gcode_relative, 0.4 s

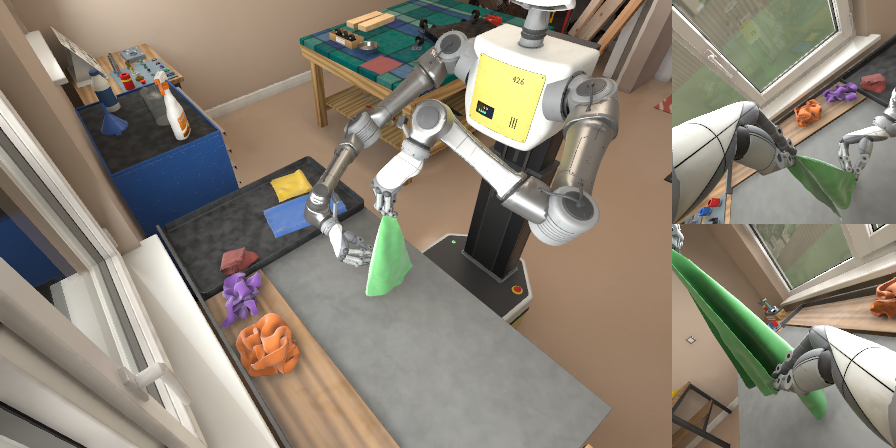R 658 30 152, -62 71 -33, 75 66 0, 0, tips 17 44 136, 26 52 135, 8 53 137, -11 52 131. L 668 97 402, -1 0 -100, -100 0 1, 0, tips 17 -43 135, 26 -54 136, 7 -54 136, -11 -51 132. Base. Camera 1138 607 1061, -37 -59 -72, -81 59 -7

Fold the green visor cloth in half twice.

T1 G91 G1 X-1.0 Y-4.5 Z1.5 A-0.5 B-0.4 C-1.0 S0.0
T2 G91 G1 X-1.6 Y0.3 Z-0.3
